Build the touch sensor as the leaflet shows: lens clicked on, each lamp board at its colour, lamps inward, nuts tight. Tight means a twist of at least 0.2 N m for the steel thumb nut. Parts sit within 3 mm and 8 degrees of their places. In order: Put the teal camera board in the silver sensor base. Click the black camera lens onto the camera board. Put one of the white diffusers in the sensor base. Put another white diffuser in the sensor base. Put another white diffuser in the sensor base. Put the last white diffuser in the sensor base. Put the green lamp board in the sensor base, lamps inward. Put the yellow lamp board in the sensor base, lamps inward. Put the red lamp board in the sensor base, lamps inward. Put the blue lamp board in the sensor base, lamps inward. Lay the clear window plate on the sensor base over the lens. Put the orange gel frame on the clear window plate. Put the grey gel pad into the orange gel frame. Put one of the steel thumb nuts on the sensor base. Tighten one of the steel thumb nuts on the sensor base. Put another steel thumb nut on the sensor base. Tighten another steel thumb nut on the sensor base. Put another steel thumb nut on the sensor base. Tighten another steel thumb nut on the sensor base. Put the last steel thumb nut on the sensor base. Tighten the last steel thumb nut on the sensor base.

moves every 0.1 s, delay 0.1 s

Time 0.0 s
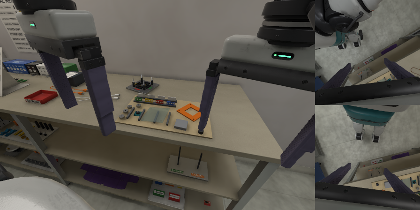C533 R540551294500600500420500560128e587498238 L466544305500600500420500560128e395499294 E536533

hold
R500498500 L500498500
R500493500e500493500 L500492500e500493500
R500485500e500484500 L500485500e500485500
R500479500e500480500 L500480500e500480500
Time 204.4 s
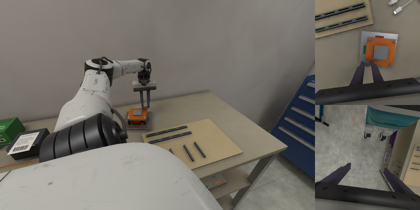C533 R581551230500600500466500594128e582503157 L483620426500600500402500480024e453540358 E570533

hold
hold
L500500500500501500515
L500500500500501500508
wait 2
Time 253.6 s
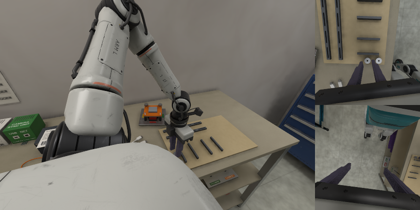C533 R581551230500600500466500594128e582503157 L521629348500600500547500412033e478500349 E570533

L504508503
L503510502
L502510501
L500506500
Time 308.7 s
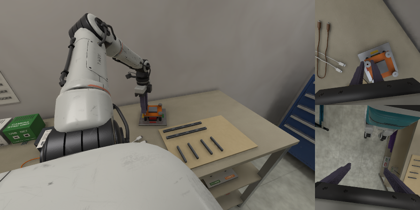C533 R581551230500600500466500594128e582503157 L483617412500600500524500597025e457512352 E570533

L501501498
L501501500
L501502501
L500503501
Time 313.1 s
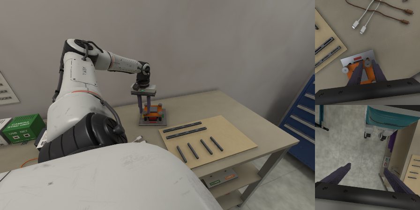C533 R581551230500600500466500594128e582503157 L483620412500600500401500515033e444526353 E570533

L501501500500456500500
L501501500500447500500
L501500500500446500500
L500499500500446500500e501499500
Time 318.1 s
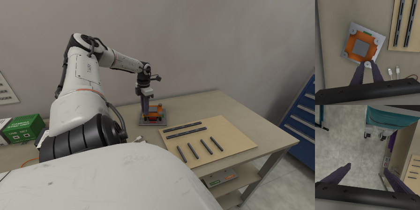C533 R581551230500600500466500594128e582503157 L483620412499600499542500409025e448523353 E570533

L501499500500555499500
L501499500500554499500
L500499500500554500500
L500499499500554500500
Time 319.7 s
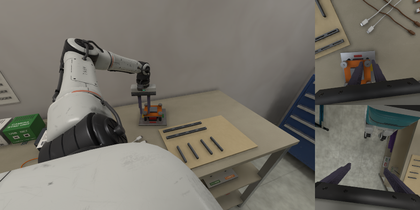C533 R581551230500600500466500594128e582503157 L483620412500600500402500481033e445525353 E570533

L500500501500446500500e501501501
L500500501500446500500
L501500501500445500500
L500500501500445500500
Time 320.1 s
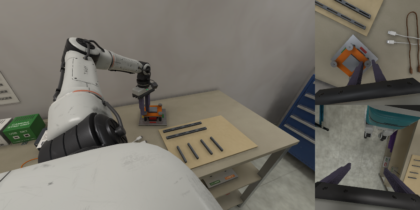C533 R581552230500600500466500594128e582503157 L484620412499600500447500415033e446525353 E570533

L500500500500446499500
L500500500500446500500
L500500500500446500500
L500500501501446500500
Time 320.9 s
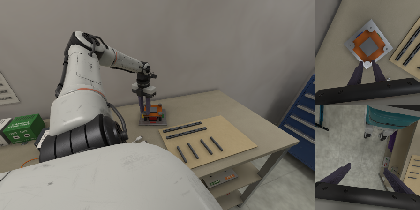C533 R581552230500600500466500594128e582503157 L483620412500600500590500457033e449521354 E570533

L499500500500445500500
L499500500500446500500
L499500500500446500500
L499500500500446500500
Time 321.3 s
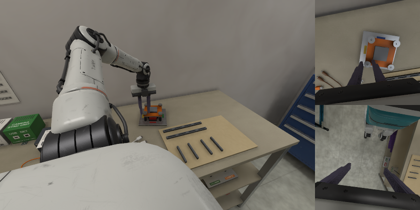C533 R581552230500600500466500594128e582503157 L483620412501600500592500538033e452518354 E570533

L500500499500446500500
L500499499500446500500
L500500499500446500500
L500500499500446500500
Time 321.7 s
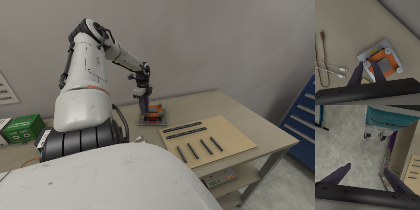C533 R581552230500600500466500594128e582503157 L483620412501600500533500594033e456514353 E570533

L500500498499446500500e511493499
L500499499499450500467
L500500499500469500500
hold
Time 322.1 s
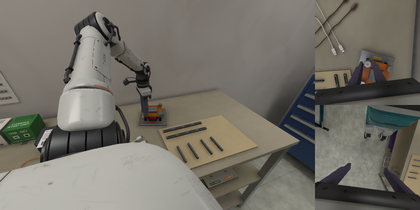C533 R581552230500600500466500594128e582503157 L483620412500600500454500589033e461510353 E570533

hold
hold
hold
hold
hold
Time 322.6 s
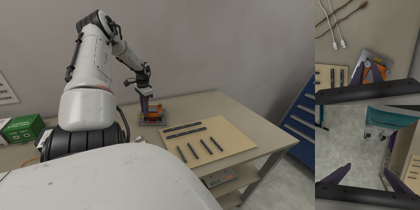C533 R581551230500600500466500594128e582503157 L483620412500600501447500585025e462510353 E570533

L499500500500523500500
L499499500500546500500
L499499501500554500500
L500500501500554500500
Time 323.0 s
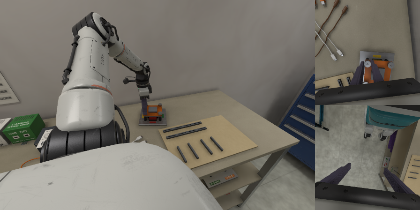C533 R581551230500600500466500594128e582503157 L483620412501600500489500599025e459511353 E570533

L500499501500554500500
L500499501500554500500
L500499501500554500500
L500500501500555500500
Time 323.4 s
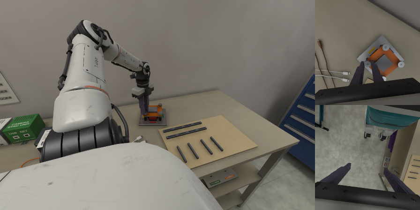C533 R581551230500600500466500594128e582503157 L483620412500600500567500575025e454515353 E570533

L501500501500555500500
L501499501500554500500
L501499500500554500500
L501499500501554500500
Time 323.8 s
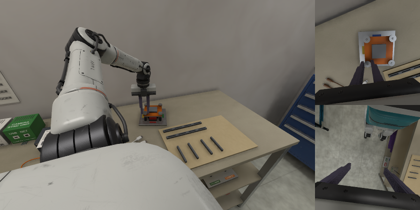C533 R581551230500600500466500594128e582503157 L483620412500600499600500500025e451519353 E570533

L501499500500554500500
L501499500500554500500
L501499500500554499500
L501499500500555499500
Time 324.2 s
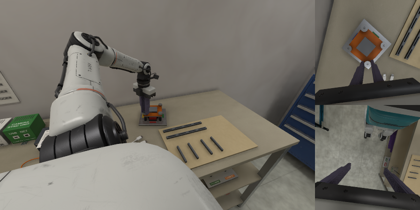C533 R581551230500600500466500594128e582503157 L483620412500600500567500426025e449522353 E570533

L500499499500555500500
L500499499500554500500
L500499499500554500500
L500499499500554500500
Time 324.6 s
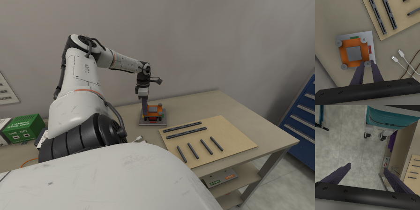C533 R581551230500600500466500594128e582503157 L483620412500600500490500401025e447523353 E570533

L500500499500554500500
L500500499500555500500
L500500500500555500500
L500500500500554500500
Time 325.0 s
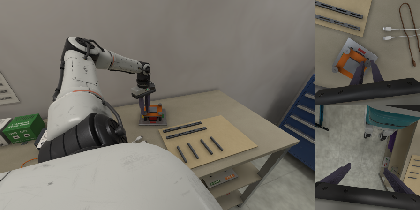C533 R581551230500600500466500594128e582503157 L483620412500600500419500441025e445525353 E570533

L500500500500554500500
L499499500500551500515
L500499500500532500508
L500499500500511500500
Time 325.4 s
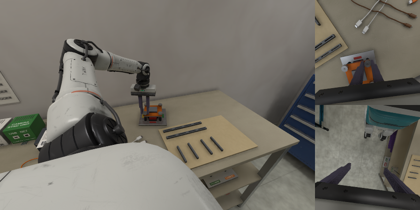C533 R581551230500600500466500594128e582503157 L483620412500600500401500514025e444526353 E570533

hold
L500500500500495500500
L500501500500476500500
L500500500500456500500
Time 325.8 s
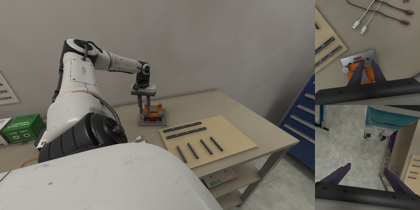C533 R581551230500600500466500594128e582503157 L483620412500600500400500510033e444526353 E570533

L501500500500447500500
L501500500500446500500e501501501
L501500501500446500500
L500500501500445500500
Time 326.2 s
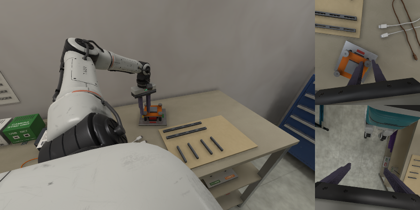C533 R581551230500600500466500594128e582503157 L484620412500600500423500436033e445525353 E570533

L500500501500445500500
L500500501500446500500
L501500501500446500500
L500500501500446500500
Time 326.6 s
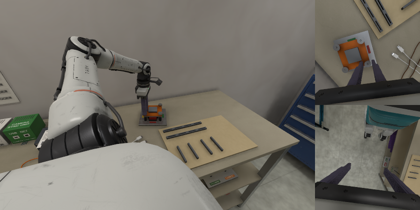C533 R581551230500600500466500594128e582503157 L484620412500600500497500400033e446524353 E570533

L500500501500446500500
L500499501501446500500
L499500501501445500500
L499500500500445500500
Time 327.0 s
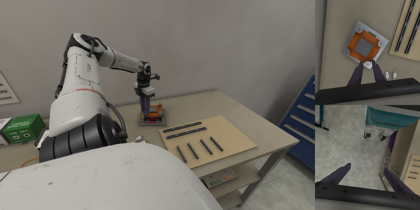C533 R581551230500600500466500594128e582503157 L483619413500600500572500431033e448523354 E570533

L499500500500446500500
L499500501500446500500
L500499500500446500500
L500499500500446500500
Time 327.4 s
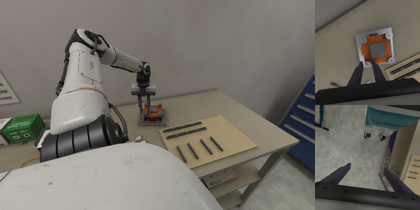C533 R581551230500600500466500594128e582503157 L483620413500600499600500508033e450520354 E570533

L499500500500446500500
L499500500500446500500
L499500499500446500500
L500499499500446500500
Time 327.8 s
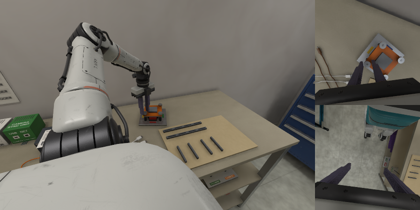C533 R581551230500600500466500594128e582503157 L483620413500600500561500579033e453517353 E570533

L500499499500445500500e508492499
L500500499500446500500
L499501499500446500500
L500500498500450500467
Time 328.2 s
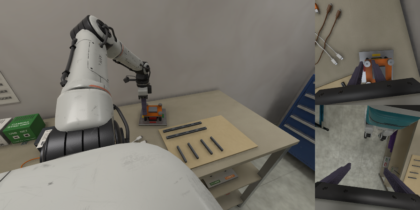C533 R581551230500600500466500594128e582503157 L483619412500600500482500598033e457513353 E570533

L500500499500469500500
hold
hold
hold
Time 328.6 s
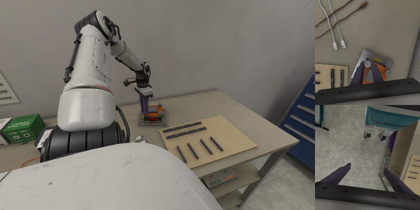C533 R581551230500600500466500594128e582503157 L483619412500600501447500585024e461510353 E570533

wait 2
L500500501500523500500
L500500501500547500500
L500500501500554500500
L500500501500554500500
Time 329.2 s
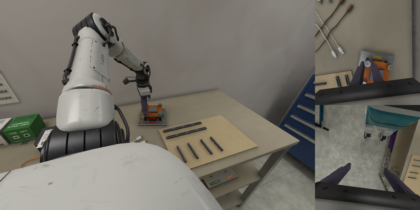C533 R581551230500600500466500594128e582503157 L483619412500600500480500598024e458512353 E570533

L500500501500554500500
L501500501500554500500
L501500501500554500500
L501500501500554499500
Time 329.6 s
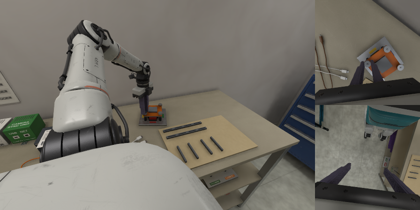C533 R581551230500600500466500594128e582503157 L483619412500600500559500581024e454516353 E570533

L502500501500554499500
L502500501500554500500
L502500501500555500500
L502500500500555499500
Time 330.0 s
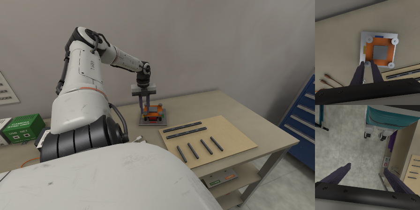C533 R581551230500600500466500594128e582503157 L483619412500600500599500510024e451520354 E570533

L502501500500554499500
L501500499500554499500
L501500499500554499500
L501500499500554500500
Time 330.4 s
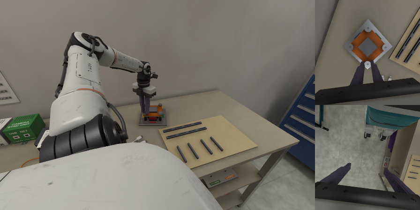C533 R581551230500600500466500594128e582503157 L484619413500600500574500433023e448522354 E570533

L501500500500554500500
L500500500500555500500
L500500500500555500500
L500500500500554500500
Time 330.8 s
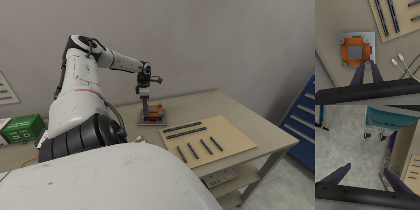C533 R581551230500600500466500594128e582503157 L484619412500600500499500400023e447524353 E570533

L499500500500554500500
L499500500500554500500
L499500500500554500500
L499500500500555500500
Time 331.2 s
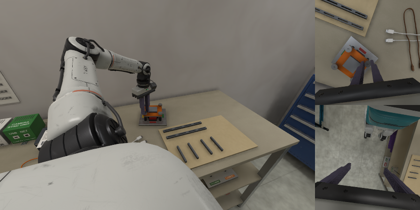C533 R581551230500600500466500594128e582503157 L484619412500600500426500433023e445525353 E570533

L499500501500555500500
L499500501500550500514
L499500501500531500510
L499500501500511500500
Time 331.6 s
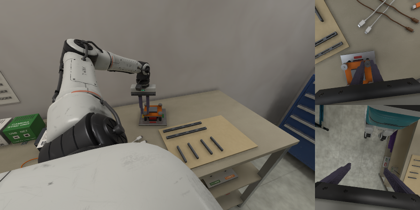C533 R581551230500600500466500594128e582503157 L483619412500600500400500508023e444526353 E570533

hold
L500500500500495500500
L500500500500476500500
L501499500500456500500
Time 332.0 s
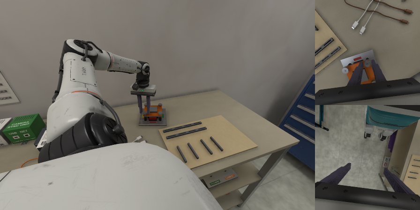C533 R581551230500600500466500594128e582503157 L483619412500600500401500516033e444526353 E570533

L501500500500447500500
L501500501500446500500e501501501
L501500501500446500500
L501500501500445500500
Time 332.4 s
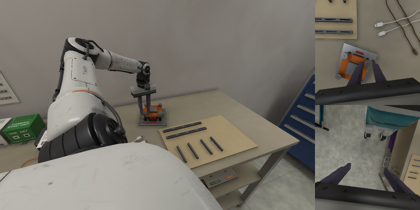C533 R581551230500600500466500594128e582503157 L483619412500600500417500444033e445525353 E570533

L500500501500445500500
L500501501500446500500
L500501500500446500500
L500500500500446500500
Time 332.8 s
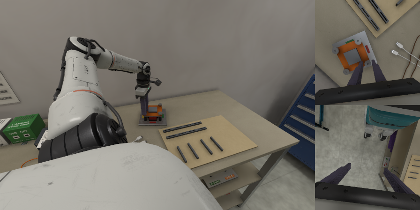C533 R581552230500600500466500594128e582503157 L483620412500600500486500401033e446525353 E570533

L500499501500446500500
L500499502500446500500
L500500501500445500500
L499500501500445500500
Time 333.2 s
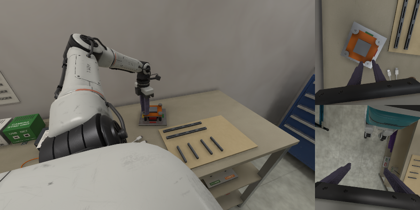C533 R581552230500600500466500594128e582503157 L483619413500600499564499423033e448523354 E570533

L499500500500446500500
L499500499500446500500
L499500500500446500500
L499500500500446501500
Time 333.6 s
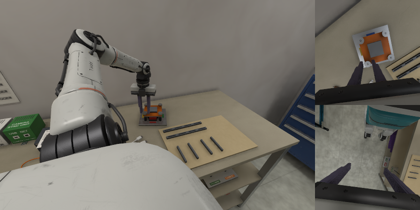C533 R581552230500600500466500594128e582503157 L483620413501600500600499497033e450520353 E570533

L499500500500446501500e505495500
L499499500500446500500
L499500499500446500500
L500500499500449500467
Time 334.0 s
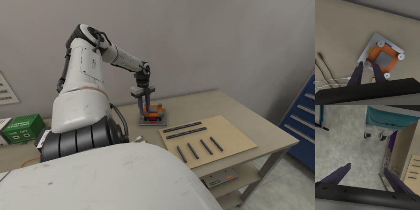C533 R581552230500600500466500594128e582503157 L483619413500600500570500572033e452517353 E570533

L500500499500469500500
hold
hold
hold
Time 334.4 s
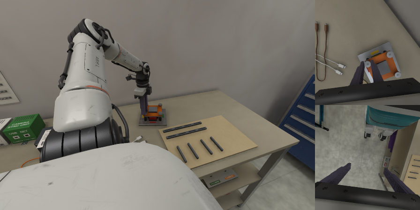C533 R581552230500600500466500594128e582503157 L483619412500600500528500596024e455515353 E570533

L501500500500500500500
hold
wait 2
L500500501500521500500
L500500501500543500500
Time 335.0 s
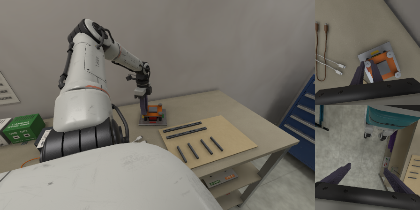C533 R581552230500600500466500594128e582503157 L483619412500600500532500595023e455515353 E570533

L501500501500549500500
L501501500500549500500
L501500500500550500500
L501500500500550500500
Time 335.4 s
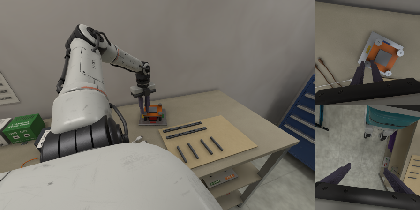C533 R581552230500600500466500594128e582503157 L483620413500600500588500547023e452518353 E570533

L501500499500549500500
L502500499500549500500
L501500499499550500500
L501501499499550500500
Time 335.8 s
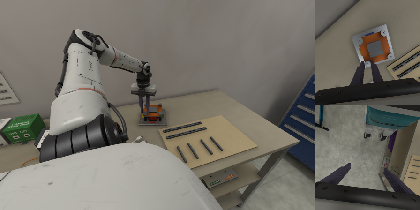C533 R581552230500600500466500594128e582503157 L483620413500600500596500473023e449520353 E570533

L501500499500549500500
L500500499500549500500
L500500499500550500500
L500500499500550500500
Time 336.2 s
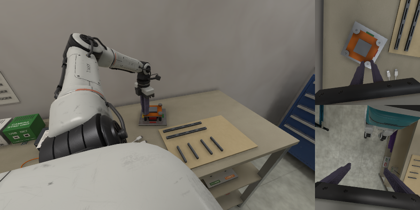C533 R581552230500600500466500594128e582503157 L484620412500600500550500414023e448523353 E570533

L500500500500549500500
L500501500500549500500
L500500499500549500500
L499500499500550500500
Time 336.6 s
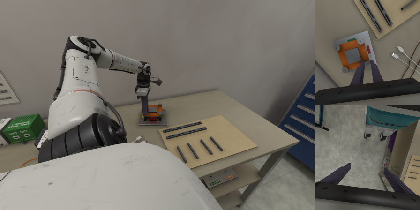C533 R581552230500600500466500594128e582503157 L484620412500600500477500403023e446524353 E570533

L499500500500550500500
L499500500500546500515
L499500501500528500510
L499500501500510500500
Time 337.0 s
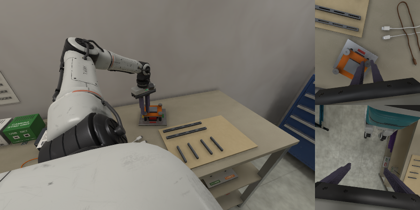C533 R581552230500600500466500594128e582503157 L484620412500600500420500440024e445525353 E570533

L500500500
L501499500500496500500
L501499500500477500500
L500500500500458500500
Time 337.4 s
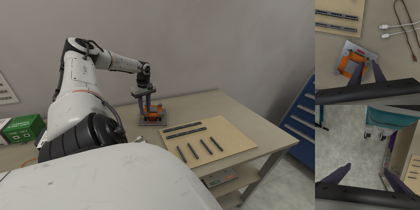C533 R581552230500600500466500594128e582503157 L484619412500600500422500438033e445525353 E570533

L500500501500451500500
L500500501500449500500
L500500501500449500500e501501501
L500500501500449500500
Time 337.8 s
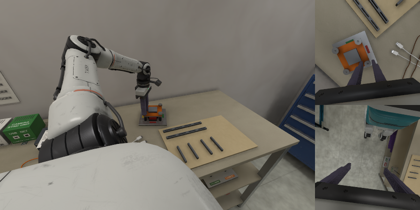C533 R581552230500600500466500594128e582503157 L483619412500600500486500401033e446524353 E570533

L500500501500449500500
L500500501500449500500
L500500501500449500500
L500500501500449500500
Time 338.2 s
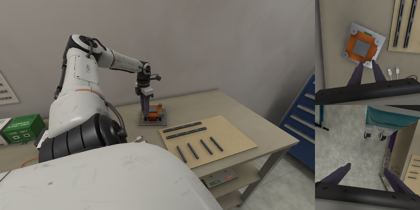C533 R581552230500600500466500594128e582503157 L484620413500600500560500420033e447523353 E570533

L499501500500449500500
L499501500500453500500
L499502499500471500500
L499504500
